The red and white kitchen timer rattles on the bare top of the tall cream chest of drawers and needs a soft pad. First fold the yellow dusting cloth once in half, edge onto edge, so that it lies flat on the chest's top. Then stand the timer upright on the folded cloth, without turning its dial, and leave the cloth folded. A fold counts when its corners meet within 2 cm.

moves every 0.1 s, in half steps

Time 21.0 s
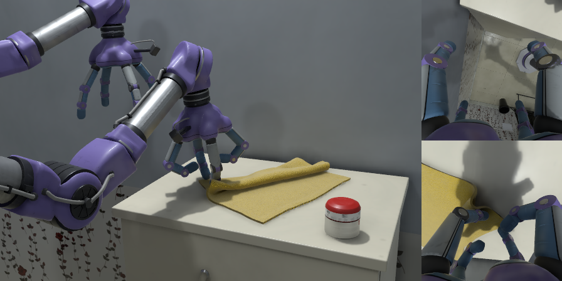C516 R495598504513599506468498595038t500477677i534500632m500535679r466500632 L435563555503600499558498418195t500610679i610500679m500390679r390500679

R500520500
R500512500
hold
Rt500500501
hold
Rt500508502m500492501
Rt500508503
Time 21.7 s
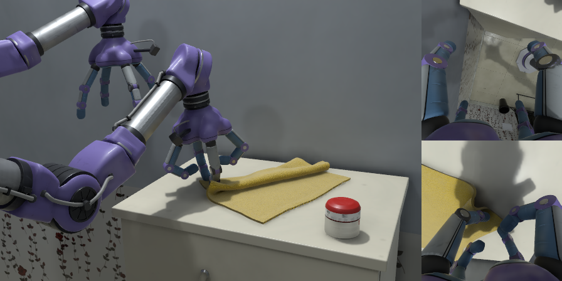C516 R495598504513599507468498595028t500483677i534500632m499531679r466500632 L435563555503600500558498418195t500610679i610500679m500390679r390500679

Rt500509501m500492501
Rt500508499m501492500
Rm501492500
Rt500503499m501492500
Rm501492500
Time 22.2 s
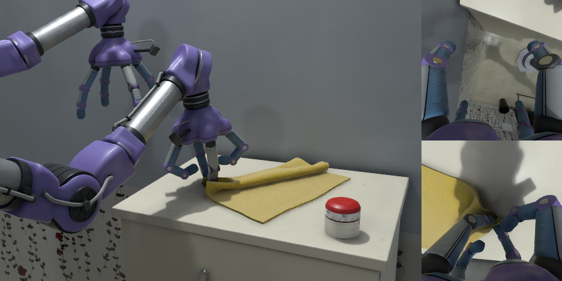C516 R495598505513599507468498595004t500494676i534500632m499518678r466500632 L435563555503600500558498418195t500610679i610500679m500390679r390500679

Rm501492499
Rm501492499
Rm501492498
Rm501490497
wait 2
R502498496
R502484494
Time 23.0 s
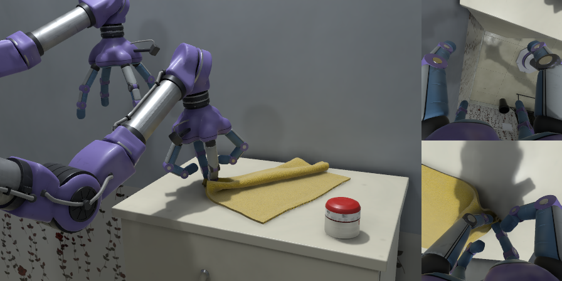C516 R495598504513599507468498595002t500490678i534500632m499513679r466500632 L435563555503600499558498418195t500610679i610500679m500390679r390500679

R502468494498498499500
R503456493499496497500
R508452482502494490500
R515454470503492484500
R521462450505488478500
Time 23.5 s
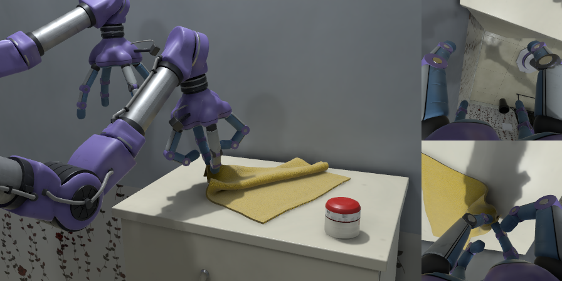C516 R497587500519598508464499593002t500490678i534500632m499512679r466500632 L435563555503600499558498418195t500610679i610500679m500390679r390500679

R527472438507486475500
R532484425503482477500
R536492422501482483500
R539502425498482490500
R537510429495484496500
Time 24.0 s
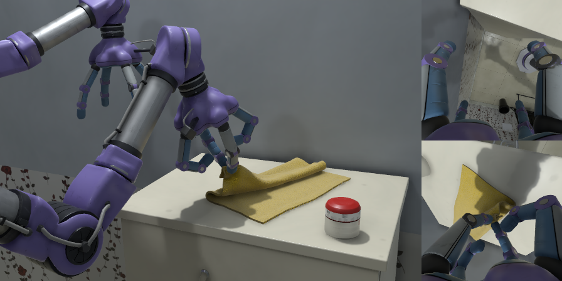C516 R506583482534593516450504587002t500490678i534500632m499512679r466500632 L435563555503600499558498418195t500610679i610500679m500390679r390500679

R533520438496488500500
R527526446495492502500
R523528458494494504500
R520524465496494505500
R511516479
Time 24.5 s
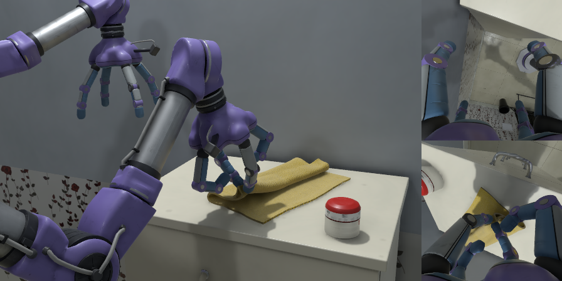C516 R513589468532594515443506582002t500490678i534500632m499512679r466500632 L435563555503600499558498418195t500610679i610500679m500390679r390500679

R505506493
hold
R500500500498500499500
hold
hold
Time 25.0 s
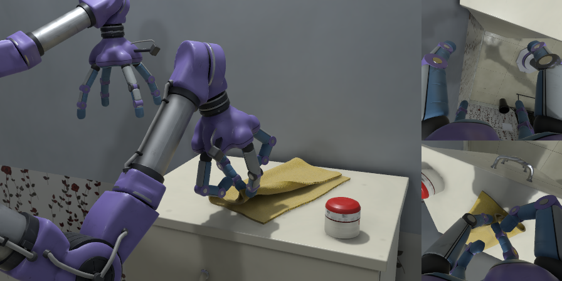C516 R513590467531594514442507581002t500490678i534500632m499512679r466500632 L435563555503600500558498418195t500610679i610500679m500390679r390500679

hold
hold
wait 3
Rt500486503m501508501
hold
Rt500486502
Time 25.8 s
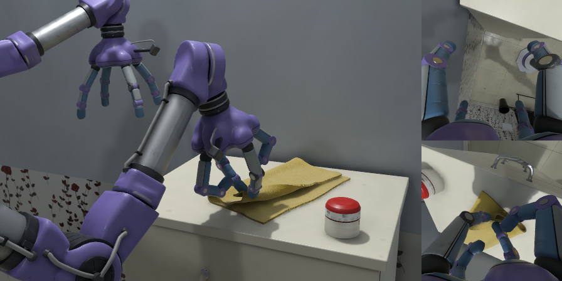C516 R513590467531594514442507581016t500480680i534500632m499516679r466500632 L435563555503600499558498418195t500610679i610500679m500390679r390500679

Rt500486501m501508500
Rt500486501m501508500
Rt500486500m500508500
Rt500486500m500508500
Rt500486499m500508499
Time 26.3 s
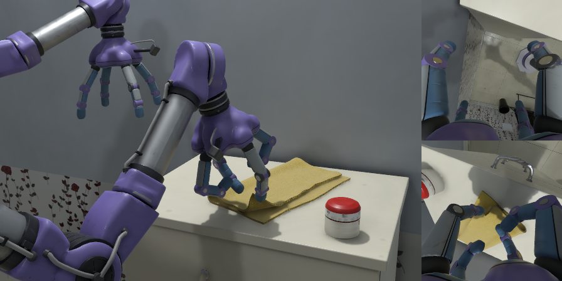C516 R513590467532594514442507581048t500460681i534500632m500527680r466500632 L435563555503600499558498418195t500610679i610500679m500390679r390500679

Rt500487498m500508499
Rt500493498m500508499
Rt500500497m500508499
Rm500509500
Rt500501499m500492501
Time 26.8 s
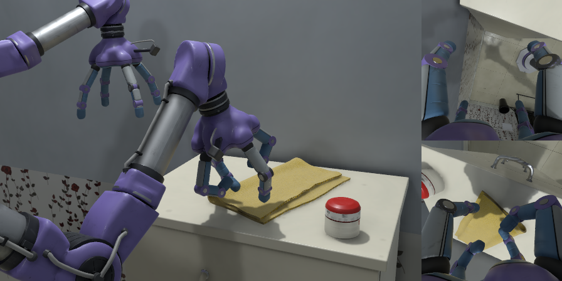C516 R513590467532594514442507581069t500450678i534500632m500539678r466500632 L435563555503600499558498418195t500610679i610500679m500390679r390500679

Rt500497501m500492501
Rt500497501m500492501
Rm500492501
Rm500492500
Rm500492500
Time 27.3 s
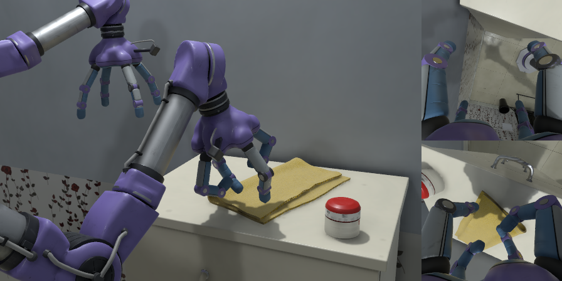C516 R513590467532594514442507581060t500448679i534500632m500528680r466500632 L435563555503600499558498418195t500610679i610500679m500390679r390500679

Rm500492500
Rm500492500
Rm500492500
Rm500492499
Rm500493499
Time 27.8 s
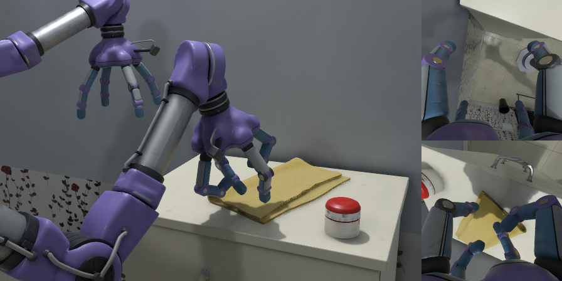C516 R513590467532594514442507581049t500448679i534500632m500517680r466500632 L435563555503600499558498418195t500610679i610500679m500390679r390500679

hold
hold
R518490519503498499500
R538482538505496498500
R553482553506494496500
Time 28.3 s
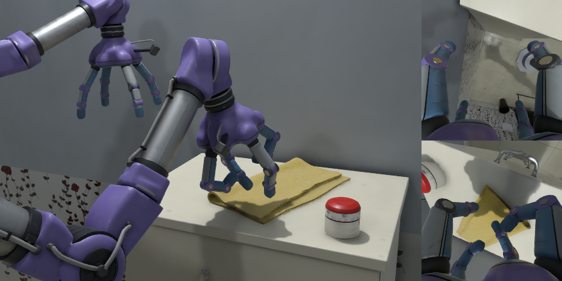C516 R517588471532593516441506581044t500448679i534500632m500512679r466500632 L435563555503600500558498418195t500610679i610500679m500390679r390500679

R560488558508492497500
R564492563509490495500
R568498564511490494500
R567502566511490494500
R568502564511492494500
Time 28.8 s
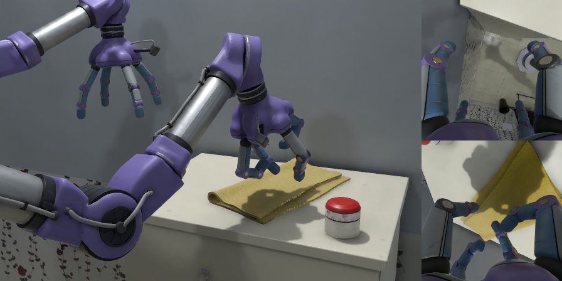C516 R534586488532591525435502576044t500448679i534500632m500512679r466500632 L435563555503600500558498418195t500610679i610500679m500390679r390500679

R566504563511492494500
R563504562511492494500
R562506559509492493500
R560506558509492493500
R550512550509494495500
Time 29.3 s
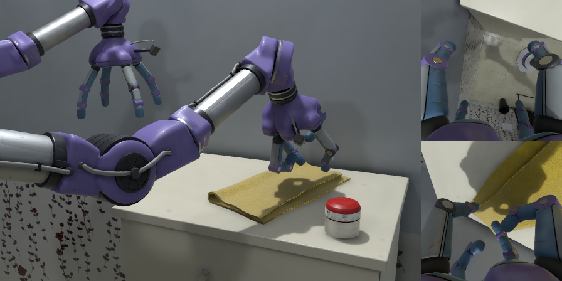C516 R551588505532589534429498570044t500448679i534500632m500512679r466500632 L435563555503600500558498418195t500610679i610500679m500390679r390500679

R542518540
R532524531504498495500
R522530525
R513532514
R506528507
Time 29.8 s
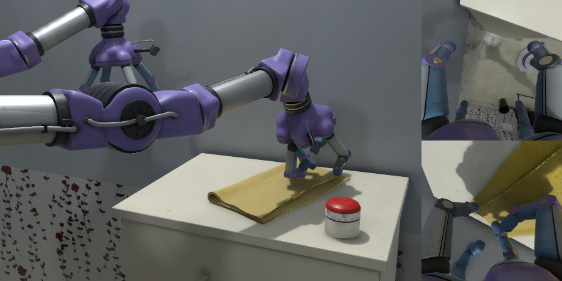C516 R558594512532587537428497569044t500448679i534500632m500512679r466500632 L435563555503600500558498418195t500610679i610500679m500390679r390500679

R501520503
R500512500
hold
hold
Rt500509504
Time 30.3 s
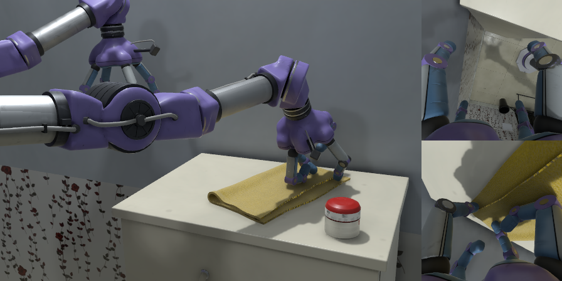C516 R558597512533587537428498569044t500448679i534500632m500512679r466500632 L435563555503600500558498418195t500610679i610500679m500390679r390500679

Rt500510504
Rt500510503
Rt500511502
Rt500511502
Rt500511501
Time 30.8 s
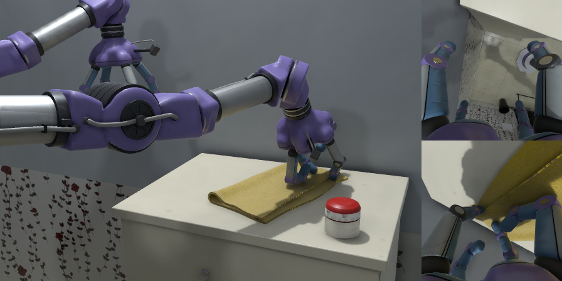C516 R559597512533587537428498569029t500463684i534500632m500512679r466500632 L435563555503600499558498418195t500610679i610500679m500390679r390500679

Rt500516498
Rt500519496
Rt500520493
Rt500518493
hold
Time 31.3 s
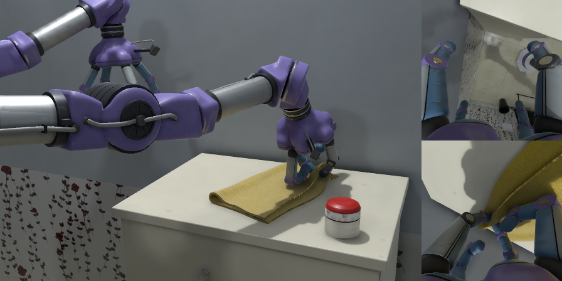C516 R558597512533587537428498569006t500487679i534500632m500513680r466500632 L435563555503600499558498418195t500610679i610500679m500390679r390500679

Rt500509496
hold
R500498500t500506497
R500490500
R500482500t500505497
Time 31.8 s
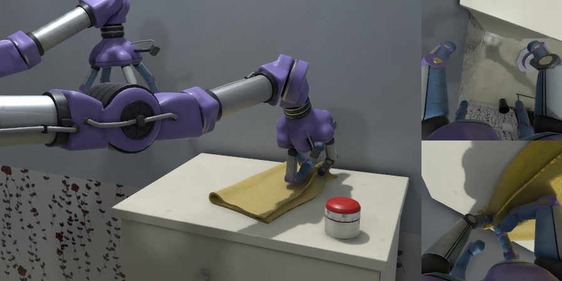C516 R558596512533587537428498569005t500491679i534500632m500516681r466500632 L435563555503600499558498418195t500610679i610500679m500390679r390500679

R503474499
R503470499
R503470497
R503472497
R503482499
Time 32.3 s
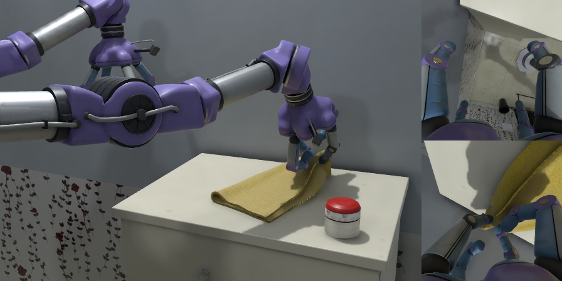C516 R559588512533587538428498569005t500491678i534500632m500516681r466500632 L435563555503600499558498418195t500610679i610500679m500390679r390500679

R500494500
hold
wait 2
Rt500496500m500498498
hold
Rt500497499
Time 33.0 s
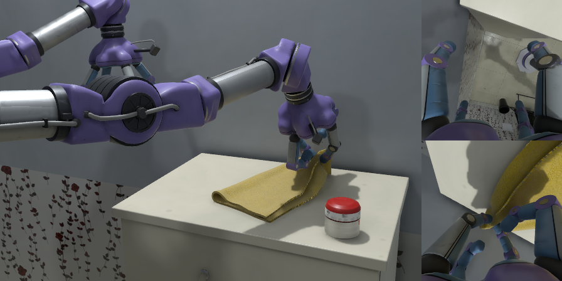C516 R559588512533587537428498569008t500488678i534500632m500516680r466500632 L435563555503600499558498418195t500610679i610500679m500390679r390500679

hold
Rm500499499
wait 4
Rt500495500
hold
hold
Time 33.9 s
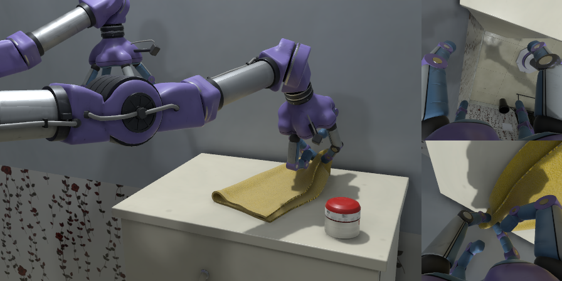C516 R559588512533587537428498569012t500483677i534500632m500515679r466500632 L435563555503600499558498418195t500610679i610500679m500390679r390500679

Rt500499500
hold
hold
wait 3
Rt500512499m500490496
hold
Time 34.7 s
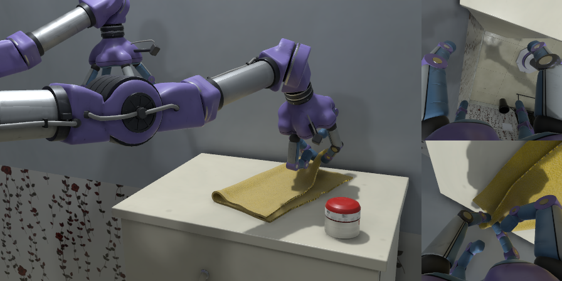C516 R559588512533587537428498569005t500487678i534500632m500512678r466500632 L435563555503600499558498418195t500610679i610500679m500390679r390500679

Rt500509499
Rt500505499
Rt500505498
hold
Rt500505497
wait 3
R506494496
R512488492
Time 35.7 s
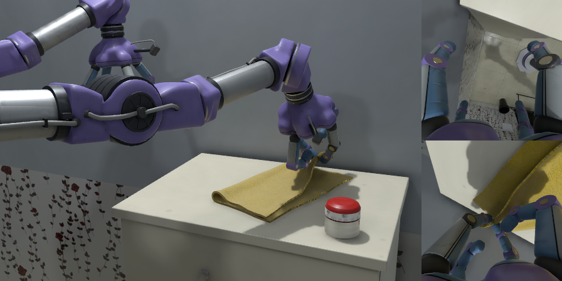C516 R560588512533587537428498569004t500489680i534500632m500513679r466500632 L435563555503600499558498418195t500610679i610500679m500390679r390500679

R517488490501500498500
R519496491503500499500
R520504489503500497500
R517504490504500495500
R509506493
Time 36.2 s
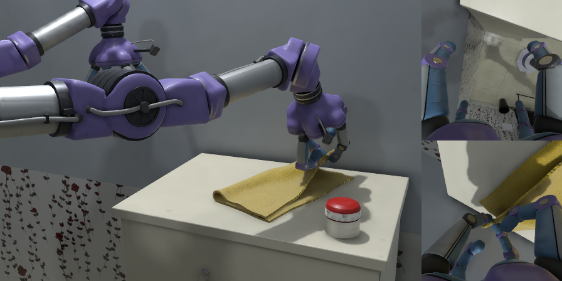C516 R564587509535585539428498569004t500489680i534500632m500513679r466500632 L435563555503600499558498418195t500610679i610500679m500390679r390500679

hold
hold
hold
hold
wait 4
R502510501503500497500
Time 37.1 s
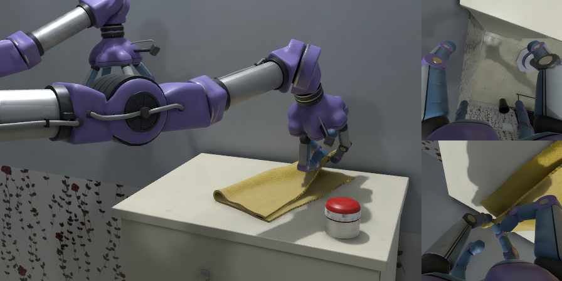C516 R565587509535585540428498569004t500489680i534500632m500513679r466500632 L435563555503600499558498418195t500610679i610500679m500390679r390500679

R504522500504500495500
R505530498503500497500
R504524500
R503522499
R503520499
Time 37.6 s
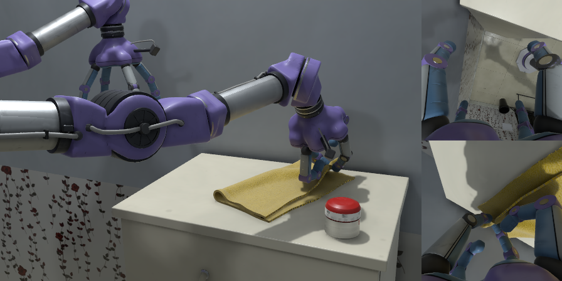C516 R566593509537583542427498569004t500489680i534500632m500513679r466500632 L435563555503600500558498418195t500610679i610500679m500390679r390500679

R503514499
R500504500501500498500
hold
hold
hold
hold
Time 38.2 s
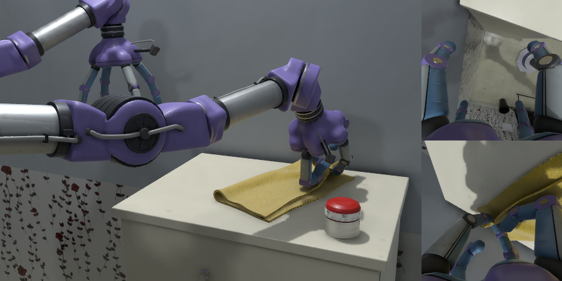C516 R566595509537583542427498569004t500489680i534500632m500513679r466500632 L435563555503600499558498418195t500610679i610500679m500390679r390500679

Rt500492501m500499500
Rt500486503
Rt500486502
Rt500486502
Rt500486501
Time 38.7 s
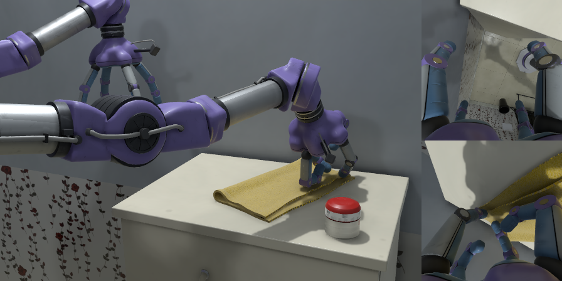C516 R566595509537583542427498569021t500471682i534500632m500512679r466500632 L435563555503600499558498418195t500610679i610500679m500390679r390500679

Rt500486500
Rt500486500
Rt500486499
Rt500486498
hold
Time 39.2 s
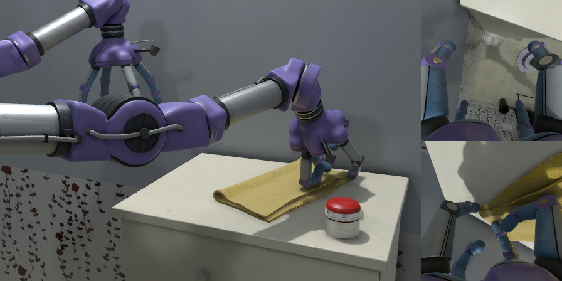C516 R566595509537583542427498569043t500449681i534500632m500512679r466500632 L435563555503600499558498418195t500610679i610500679m500390679r390500679

Rt500498497
Rt500504497
R501496498t500503498
R498478488499500502500t500499500
R496458479
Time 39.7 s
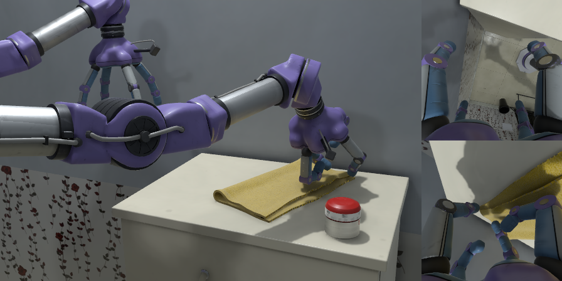C516 R566591507537583542427498569043t500449678i534500632m500512679r466500632 L435563555503600499558498418195t500610679i610500679m500390679r390500679

R493446466497502503500
R489448454
R487456440494500504500
R485466428493500506500
R484474421492500508500
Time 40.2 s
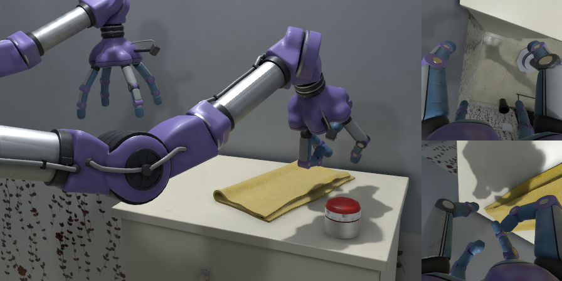C516 R562580493535585538428499570044t500448679i534500632m500512679r466500632 L435563555503600499558498418195t500610679i610500679m500390679r390500679

R482480416492500508500
R482486411492502508500
R482490410492502508500
R481494407492500509500
R480498404492500509500
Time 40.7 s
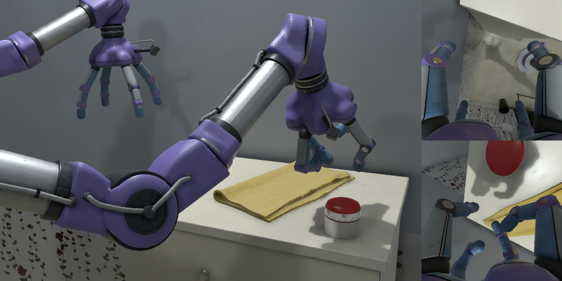C516 R557576469531589532429499571044t500448679i534500632m500512679r466500632 L435563555503600499558498418195t500610679i610500679m500390679r390500679

R481500407492500509500
R482502411492502509500
R484504417492502509500
R485506419492500508500
R483506423492500508500
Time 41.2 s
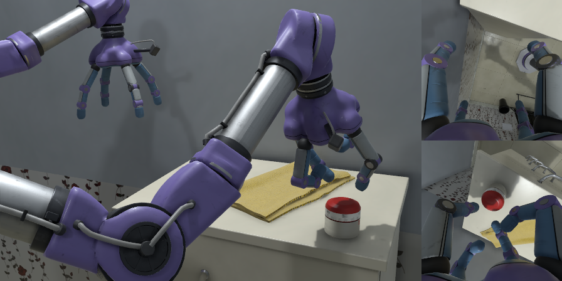C516 R552577446527593526430500572044t500448679i534500632m500512679r466500632 L435563555503600499558498418195t500610679i610500679m500390679r390500679

R484506430492500508500
R492504457
R498502484
Rm500501500
R501500498
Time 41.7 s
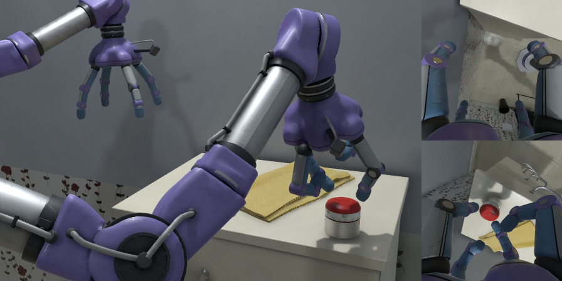C516 R550578439525594524430500572044t500448679i534500632m500512679r466500632 L435563555503600499558498418195t500610679i610500679m500390679r390500679

hold
hold
hold
R501502498
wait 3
Rm500508501
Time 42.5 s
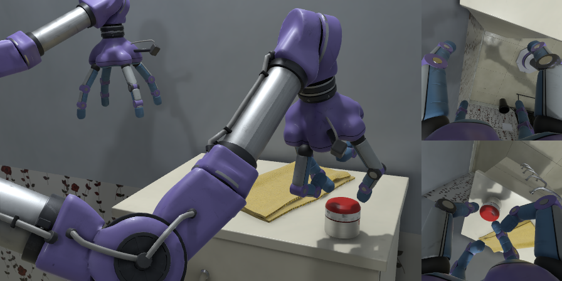C516 R550578439524594524430500572045t500448679i534500632m500513679r466500632 L435563555503600499558498418195t500610679i610500679m500390679r390500679

hold
Rm500508501
Rm500508500
Rm500508500
Rm500508500
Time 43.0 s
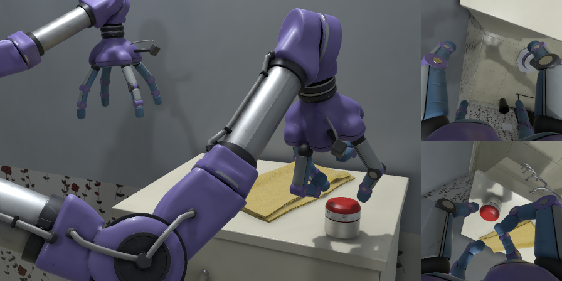C516 R550578439524594524430500572056t500448679i534500632m500524679r466500632 L435563555503600499558498418195t500610679i610500679m500390679r390500679

Rm500508500
Rm500508499
Rm500508499
Rm500508499
Rm500508499
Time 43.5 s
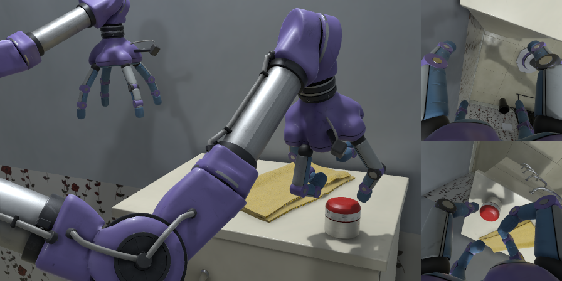C516 R550578439524594524430500572067t500448679i534500632m500535678r466500632 L435563555503600499558498418195t500610679i610500679m500390679r390500679

Rm500509500
R502502501m500511501
R504512502m500512501
R507524505
R508532506
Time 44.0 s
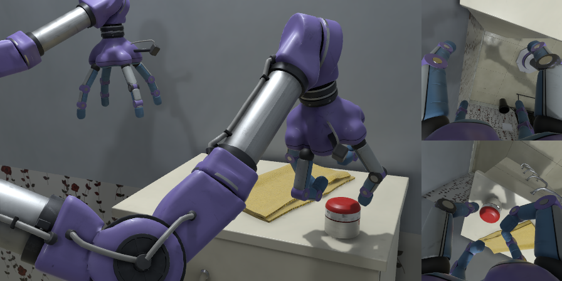C516 R551581439524594524430500572082t500448679i534500632m500550679r466500632 L435563555503600500558498418195t500610679i610500679m500390679r390500679

R508534506
R508536508m500501500
R509540508
R511540509
R509538508
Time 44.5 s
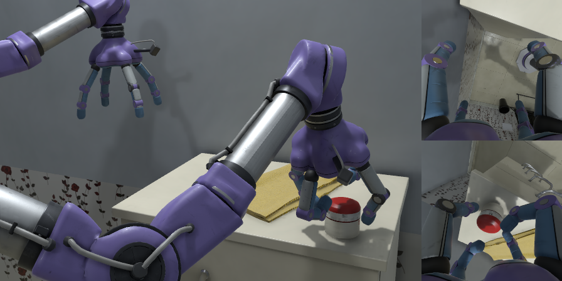C516 R554591441524594524430500572084t500448679i534500632m500552679r466500632 L435563555503600500558498418195t500610679i610500679m500390679r390500679

R508534508
R508528508
R505516504
hold
hold
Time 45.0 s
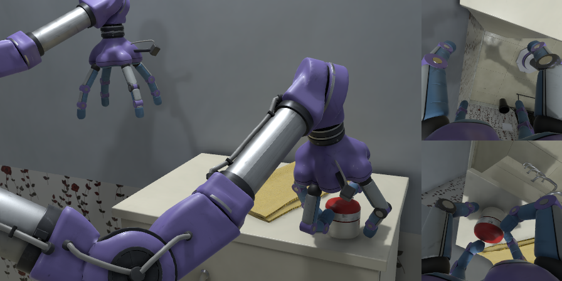C516 R555596442524594524430500572084t500448679i534500632m500552679r466500632 L435563555503600500558498418195t500610679i610500679m500390679r390500679

hold
hold
Rt500515500m500491501
hold
Rm500491501
Rm500489499
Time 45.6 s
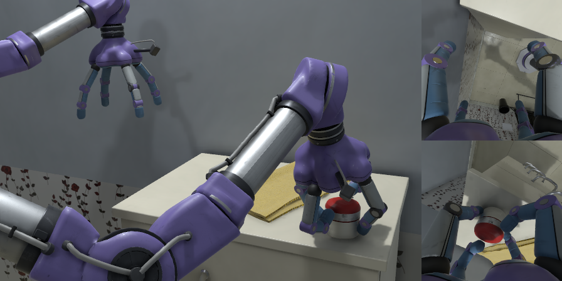C516 R555596442524594524430500572063t500461679i534500632m500544680r466500632 L435563555503600499558498418195t500610679i610500679m500390679r390500679

Rt500502500m500491499
Rt500503500m500492499
Rt500506498m500489498
Rt500510495m499486496
Rt500509495m499485495
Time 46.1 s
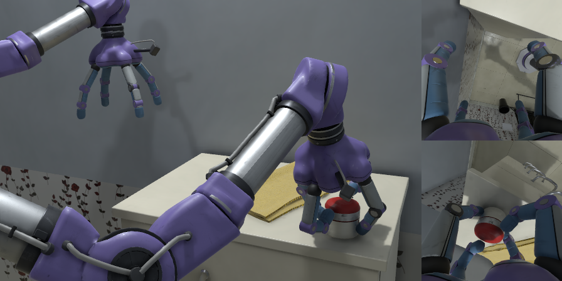C516 R555596442524594524430500572056t500462679i534500632m500538680r466500632 L435563555503600499558498418195t500610679i610500679m500390679r390500679

Rt500509495m499483493
Rt500510495
Rt500511494m500483493
hold
hold
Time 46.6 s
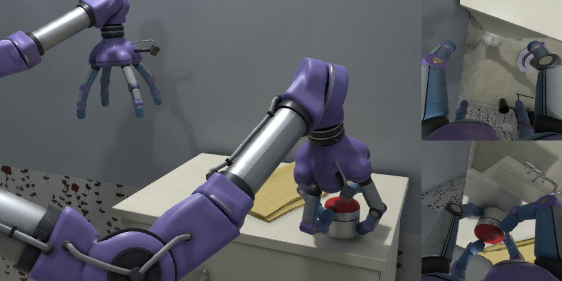C516 R555596442524594524430500572055t500462678i534500632m500537680r466500632 L435563555503600499558498418195t500610679i610500679m500390679r390500679

R499498502
hold
hold
R500498500
hold
hold
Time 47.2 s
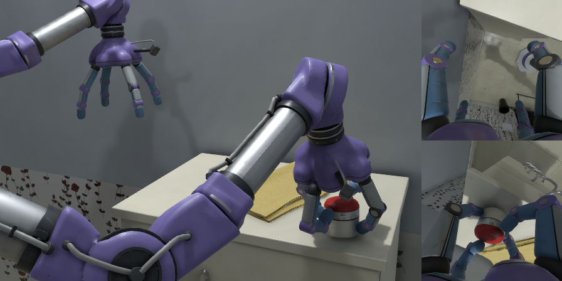C516 R555596443524594524430500572055t500462677i534500632m500537680r466500632 L435563555503600499558498418195t500610679i610500679m500390679r390500679

R498482504
R496466509
R490458522
R485460535
R478464551
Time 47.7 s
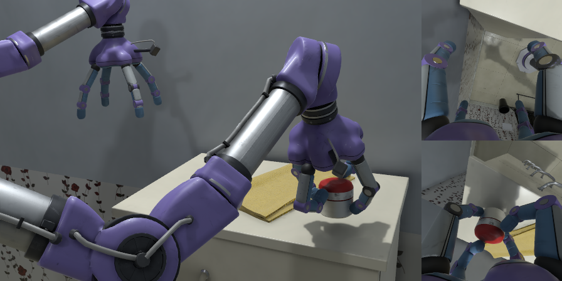C516 R553588448524594524430500572055t500462678i534500632m500538680r466500632 L435563555503600500558498418195t500610679i610500679m500390679r390500679

R471472566
R468484580
R465492585
R463498586
R462498588
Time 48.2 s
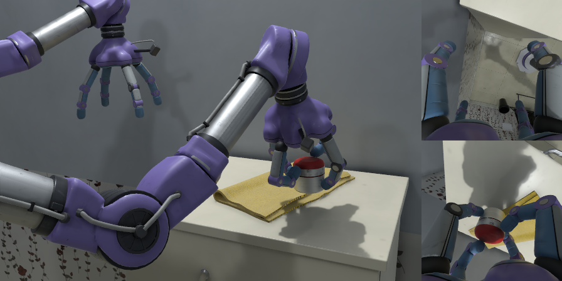C516 R544585470524594524430500572055t500462677i534500632m500538680r466500632 L435563555503600500558498418195t500610679i610500679m500390679r390500679

R465500587
R465502585
R468510575
R472518564
R480524546
